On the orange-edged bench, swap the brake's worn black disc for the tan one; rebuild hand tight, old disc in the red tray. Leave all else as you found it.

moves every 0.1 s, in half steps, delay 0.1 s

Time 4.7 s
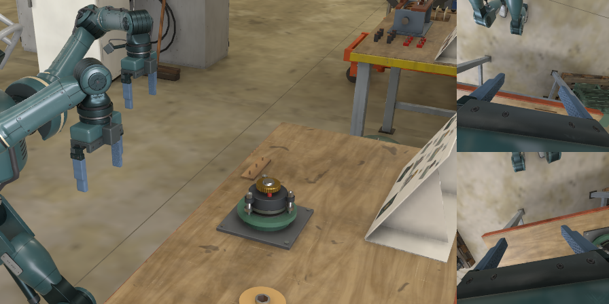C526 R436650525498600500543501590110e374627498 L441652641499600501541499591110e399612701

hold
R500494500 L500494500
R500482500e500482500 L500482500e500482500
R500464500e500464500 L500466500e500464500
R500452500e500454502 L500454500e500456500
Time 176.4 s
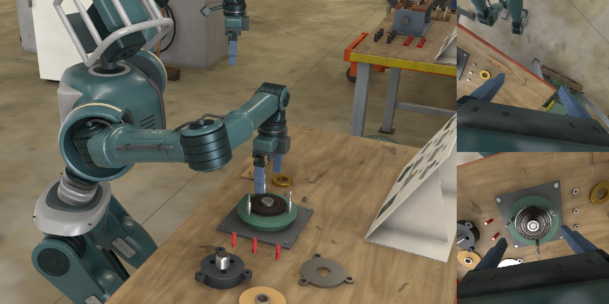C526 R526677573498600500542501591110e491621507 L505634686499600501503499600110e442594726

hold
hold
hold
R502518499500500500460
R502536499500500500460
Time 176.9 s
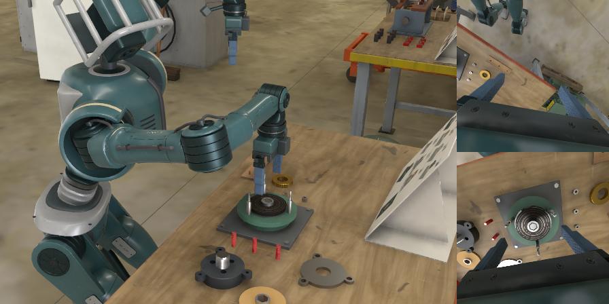C526 R526677573498600500542501591110e491621507 L505634686499600501503499600110e442594726

R500542500500500500460
R501540502500500500460e504508502
R501538502500500500460e504508502
R500534503500500500467
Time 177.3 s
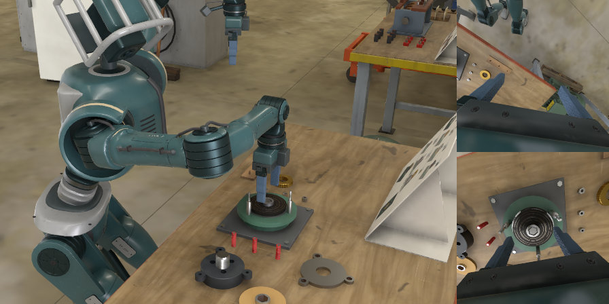C526 R527687573498600500542501591073e492625507 L505634686499600501503499600110e442594726

R498526501
R500518500
hold
hold
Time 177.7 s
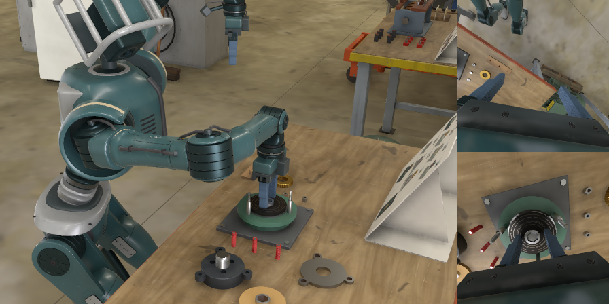C526 R527692574498600500542501591044e493626507 L505634686499600501503499600110e442594726

hold
R500500500500500500460
R500500500500500500460
R500500500500500500460
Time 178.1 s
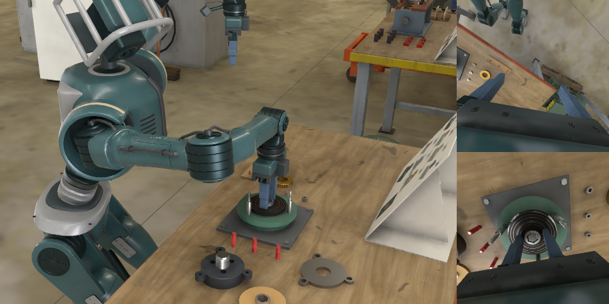C526 R527692574498600500542501591031e493627507 L505634686499600501503499600110e442594726

hold
hold
hold
R500492500
R502480499
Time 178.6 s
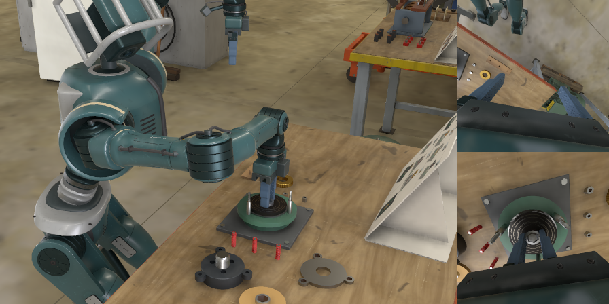C526 R527691574498600500542501591027e493626507 L505634686499600501503499600110e442594726

R502474499
R500478500
R500486500
R500492500
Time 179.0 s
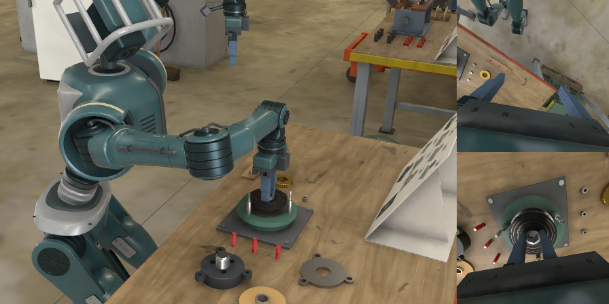C526 R527687573498600500542501591027e492625507 L505634686499600501503499600110e442594726

hold
hold
hold
R500476500
R502454499
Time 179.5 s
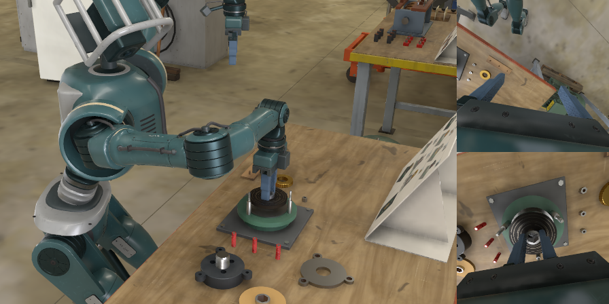C526 R527687573498600500542501591027e492625507 L505634686499600501503499600110e442594726

R500444497500504500500
R501446489500508500500
R499462456500512500500
R494480420500514500500e455496449
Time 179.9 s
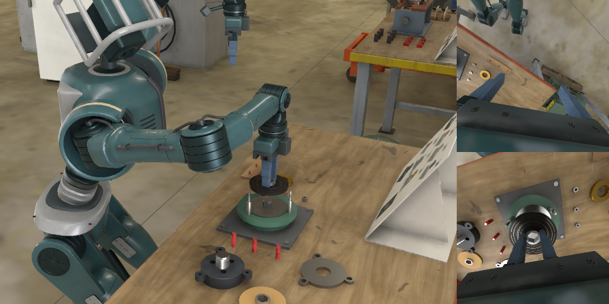C526 R527676572498600500545501589027e490620506 L505634686499600501503499600110e442594726

R491492396500514500500e439504434
R489496387500512500500
R491502388498512501500
R493506392498510501500
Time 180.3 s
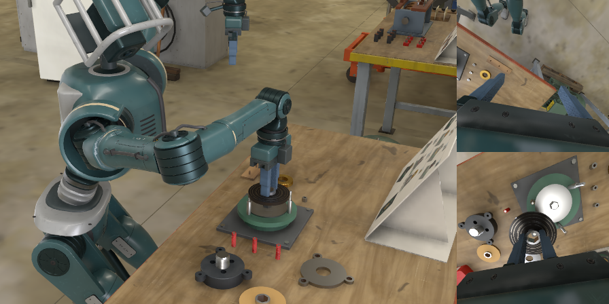C526 R525673551498600501554501584027e478622492 L505634686499600501503499600110e442594726

R497510394498510501500
R498510395500508500500
R498512392500508500500e441518467
R495512392499508498500
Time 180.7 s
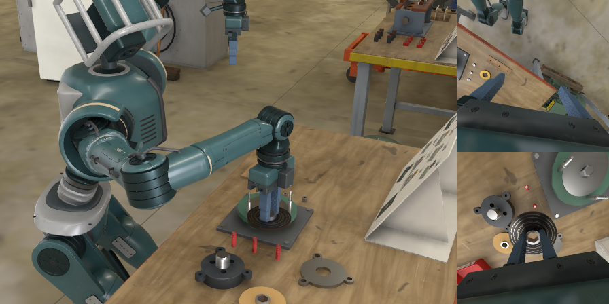C526 R524675528497600501560501580027e465628482 L505634686499600501503499600110e442594726

R494512391497508500500
R491512390498508501500
R493510392500510500500
R494508393499510498500
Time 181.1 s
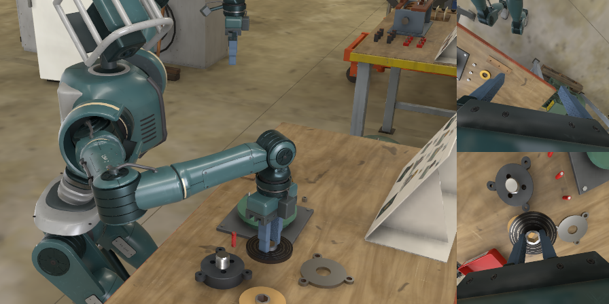C526 R523678500497600501565501576027e451633476 L505634686499600501503499600110e442594726

R493510392498508501500
R493512392498508501500
R493514392499508498500
R494514391499510498500
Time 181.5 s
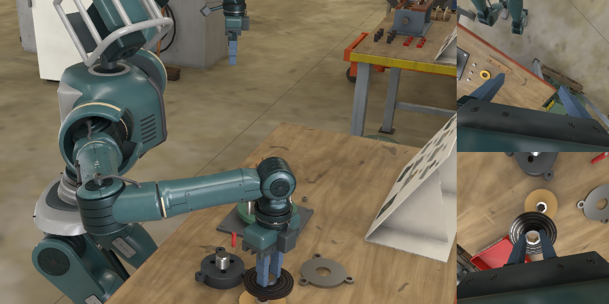C526 R521680479497600501570501572027e447635475 L505634686499600501503499600110e442594726

R495514392500510500500
R497514396499510498500e514492504
R494518409497510500500
R494518420497510500500
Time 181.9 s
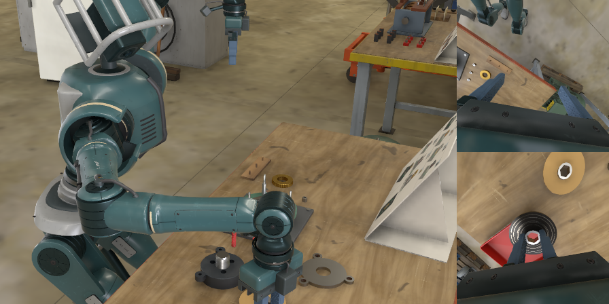C526 R520684455497600502575501566027e448636475 L505634686499600501503499600110e442594726

R496518435497510500500
R499514448499510498500
R502514469500510500500
R502516487500508500500
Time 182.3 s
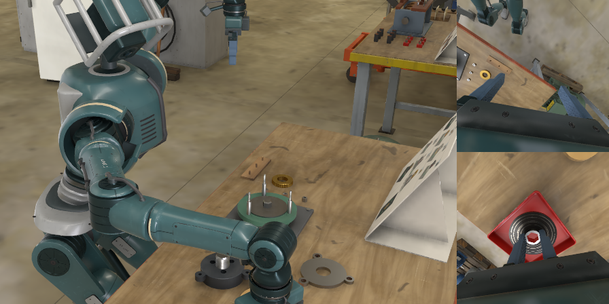C526 R518688439498600501581501559027e454636477 L505634686499600501503499600110e442594726

R502512496
hold
hold
hold
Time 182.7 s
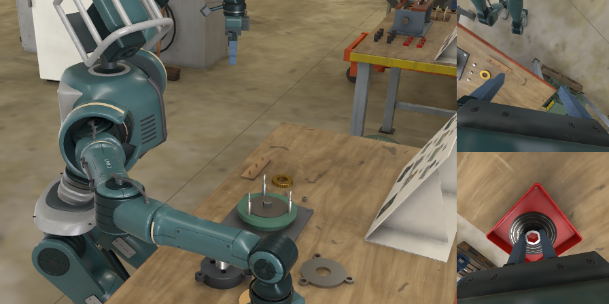C526 R519690438498600501582501557027e454636477 L505634686499600501503499600110e442594726

hold
R500514500
R502530499
R502538499
R503536500
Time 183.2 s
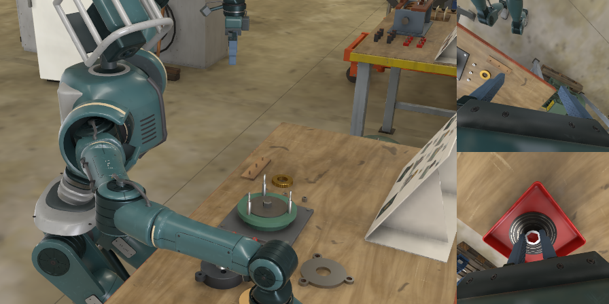C526 R519695438498600501582501557027e454637477 L505634686499600501503499600110e442594726

R503528500
R503522500
R500516500
R499512498
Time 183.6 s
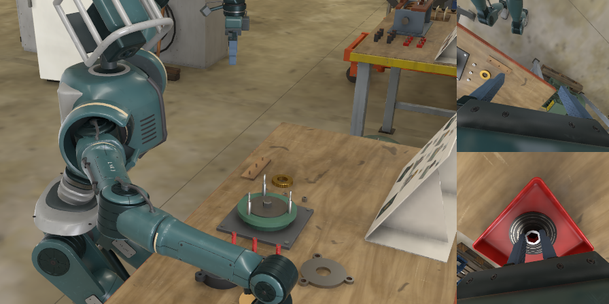C526 R519701438498600501582501557027e455639477 L505634686499600501503499600110e442594726

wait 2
R500500500
hold
R500500500500500500517
hold
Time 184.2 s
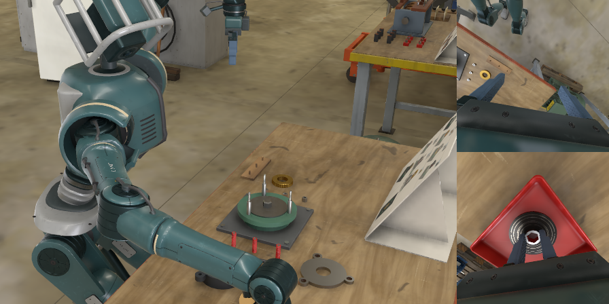C526 R519702438498600501582501557027e455640477 L505634686499600501503499600110e442594726

hold
hold
R500496500
R500478500
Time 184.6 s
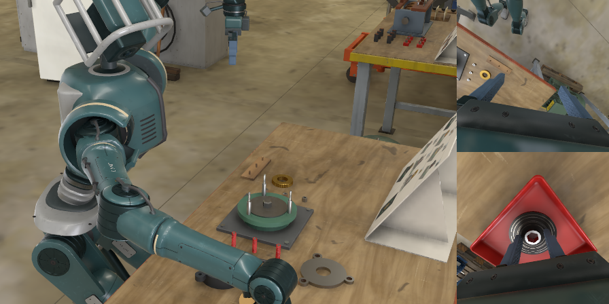C526 R519702438498600501582501557044e455640477 L505634686499600501503499600110e442594726

R501458504
R501452523500502500500
R500458545
R500470575500502500500
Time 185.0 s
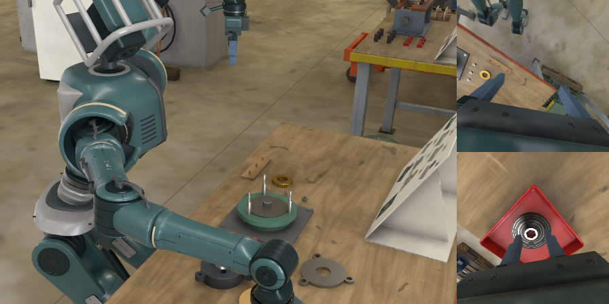C526 R519694441498600501582501557044e454638476 L505634686499600501503499600110e442594726

R500484596
R500494606500502500500
R500500609
R502504608501502502500
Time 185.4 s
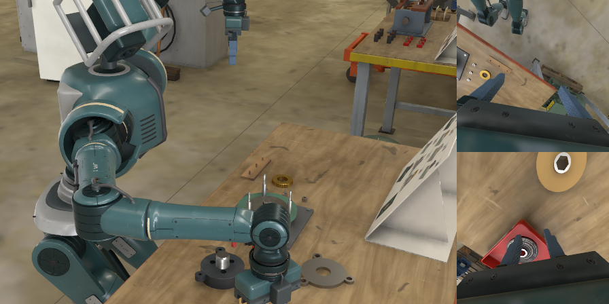C526 R519690462498600500583501556044e445638474 L505634686499600501503499600110e442594726

R502508605e501496502
R504512598503502500500e507494502
R506514585e514492504
R506516567
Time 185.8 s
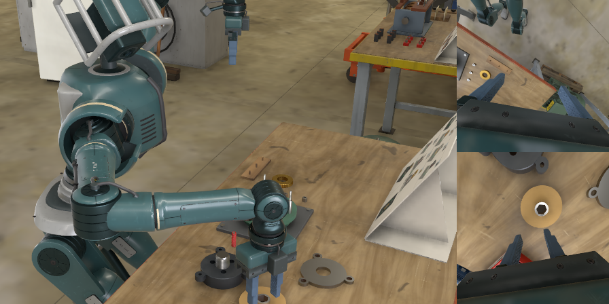C526 R520692484498600500584501554044e445638474 L505634686499600501503499600110e442594726

R505518549
R503522527500502500500
R501522510
hold
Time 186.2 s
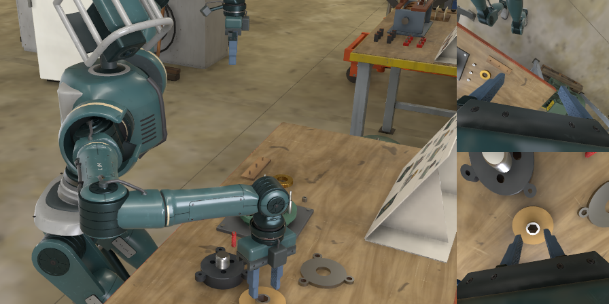C526 R521697493498600500584502553044e448637475 L505634686499600501503499600110e442594726

R500504500
hold
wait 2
R498514504
R498526510
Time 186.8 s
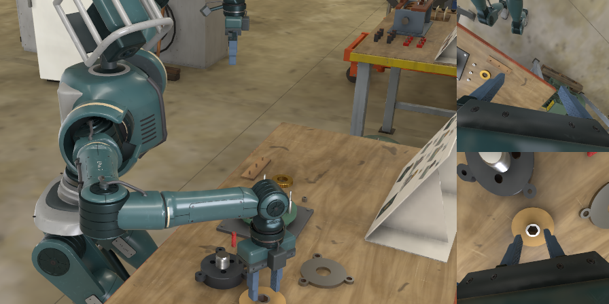C526 R521698493498600501584501554044e448638475 L505634686499600501503499600110e442594726

R499528508
R501522504
hold
hold
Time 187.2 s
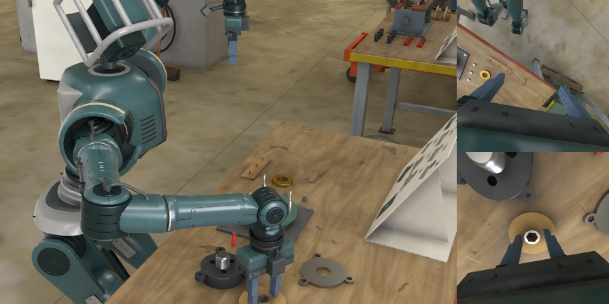C526 R521703495498600501584502554044e448638475 L505634686499600501503499600110e442594726

hold
R500500500500500500460
R500500500501500502460
R500500500501500502460
R500500500500500500465
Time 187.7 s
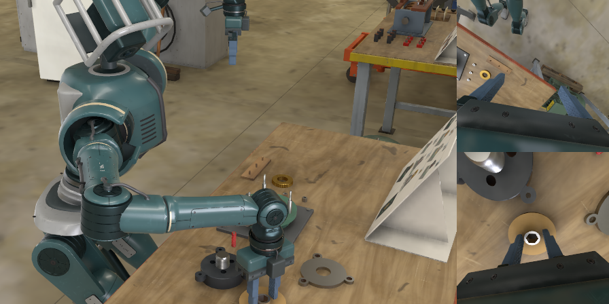C526 R521703495497600501584502553031e449638475 L505634686499600501503499600110e442594726

hold
hold
R503492500
R503478500
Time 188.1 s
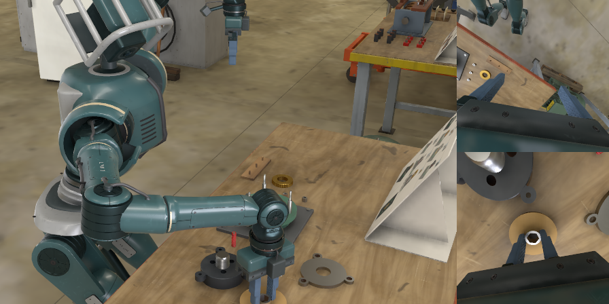C526 R520703495497600501584502554030e449638475 L505634686499600501503499600110e442594726

R502472499
R500474500
R500484500
hold
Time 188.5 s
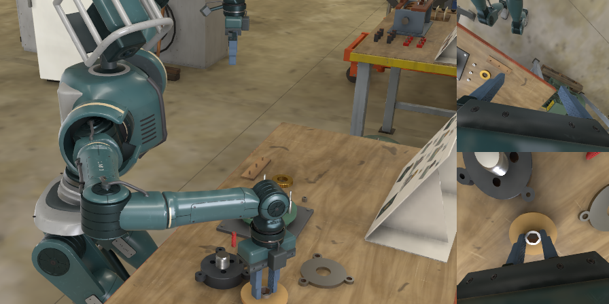C526 R521698495498600501584501553030e448638475 L505634686499600501503499600110e442594726

R500498500
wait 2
R501480513500496500500
R501462531500490500500
R501456558500488500500
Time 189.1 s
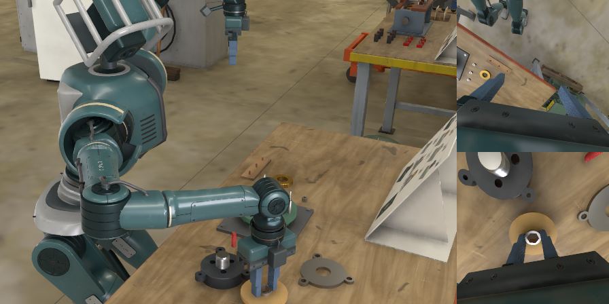C526 R521695497498600501583501555030e449637475 L505634686499600501503499600110e442594726

R502458581500490500500
R505458594500492500500
R506458601500490500500e551468522
R512462607500490500500
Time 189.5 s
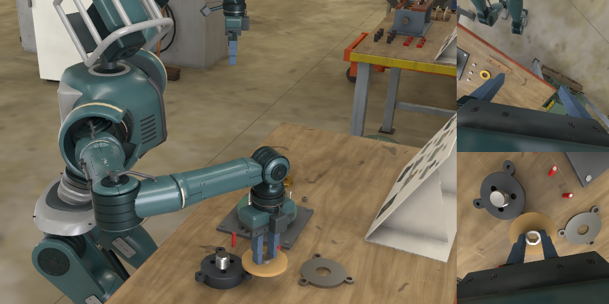C526 R522685515498600500579502562030e458632478 L505634686499600501503499600110e442594726

R513468611503492500500
R510472611503492500500
R507472608500492500500
R506474607500492500500e563468551
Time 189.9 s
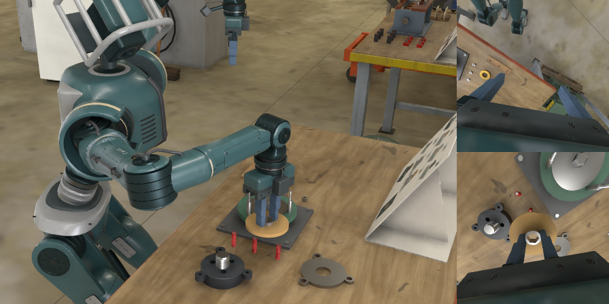C526 R524679536498600501575501566030e469627485 L505634686499600501503499600110e442594726

R506478604502490499500e560468556
R509482598502490499500e556474557
R510488593500490500500e553482560
R508498581501488502500e545490554
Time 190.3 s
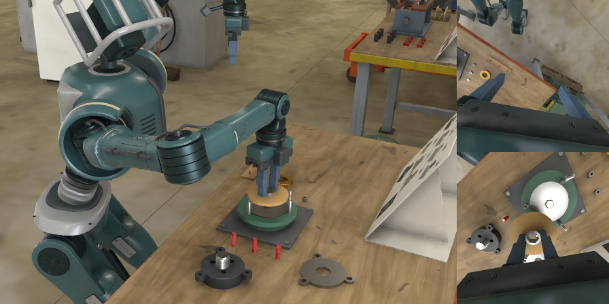C526 R526674562498600500569501572030e486620501 L505634686499600501503499600110e442594726

R504510565503488500500e534496545
R502528538502492499500
R499544511
R500546500
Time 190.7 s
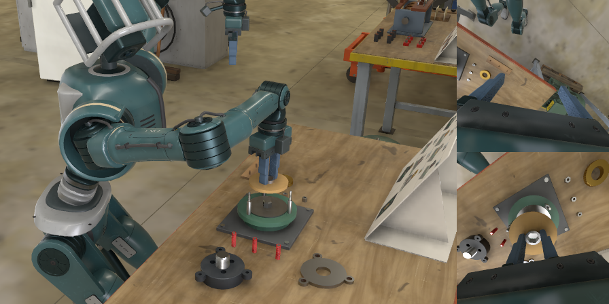C526 R526677573498600500564501577030e491620507 L505634686499600501503499600110e442594726

R499540498
R497530500
R498520501
hold
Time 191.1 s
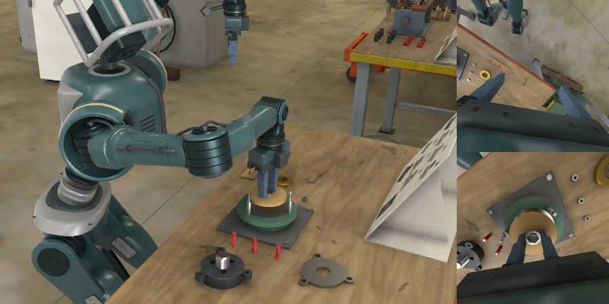C526 R526686573498600501564501577030e492624506 L505634686499600501503499600110e442594726

R500502500
hold
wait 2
R501502502500498500500
R503504503
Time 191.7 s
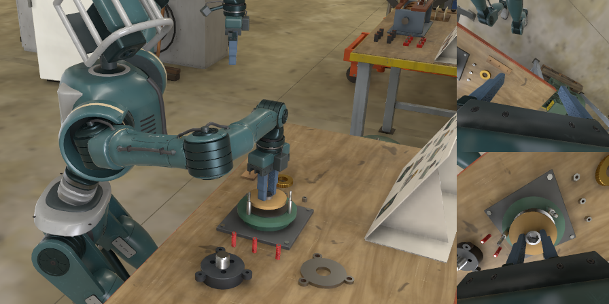C526 R526687573498600501564501577030e492625506 L505634686499600501503499600110e442594726

R503504503
R503502500
R501502502
R501504502
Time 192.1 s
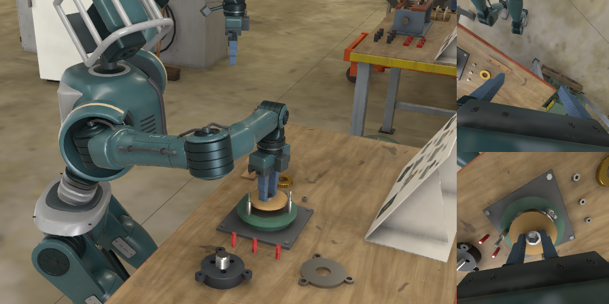C526 R527688574498600501563501577030e492625507 L505634686499600501503499600110e442594726

R500504500
R497502500
R498504501
R501504502
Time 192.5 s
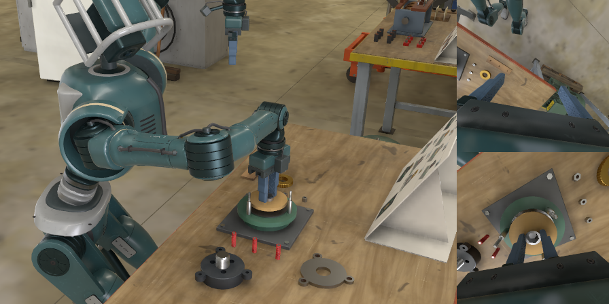C526 R526689574498600500563501577030e492625507 L505634686499600501503499600110e442594726

R501504502
hold
hold
R501512502
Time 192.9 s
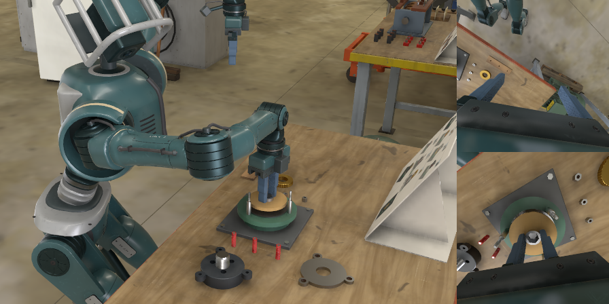C526 R526689574498600500563501577030e493625507 L505634686499600501503499600110e442594726

R501516502
R501514502
R501508502
R501504502
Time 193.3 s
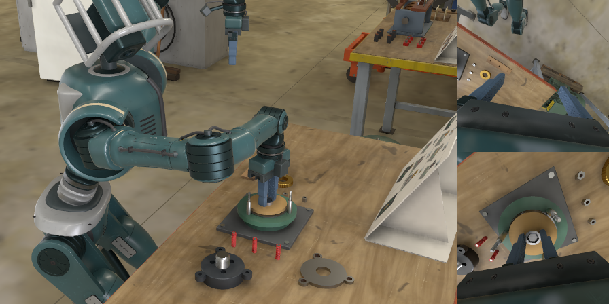C526 R527692574498600500563501577030e493627507 L505634686499600501503499600110e442594726

hold
hold
R501502502500500500515
hold
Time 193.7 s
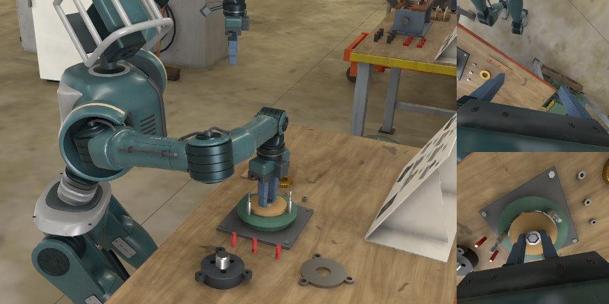C526 R527692574498600500563501577031e493627507 L505634686499600501503499600110e442594726

hold
hold
R500490500
R499468498
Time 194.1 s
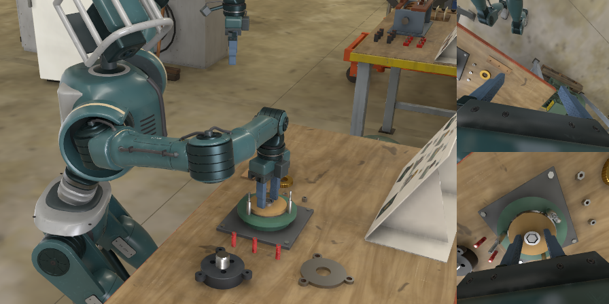C526 R527691574497600500563501577044e493627507 L505634686499600501503499600110e442594726

R504448489500496500500
R512436474500492500500
R524444452500490500500e477480477
R537466430500490500500e474490470
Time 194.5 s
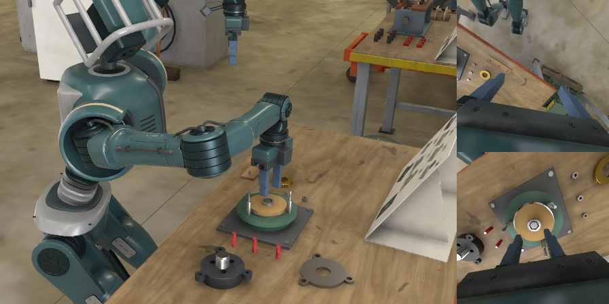C526 R529680570498600500560501580044e491623505 L505634686499600501503499600110e442594726

R545490415500490500500
R550510411500492500500
R548522410500492500500
R547526408500492500500
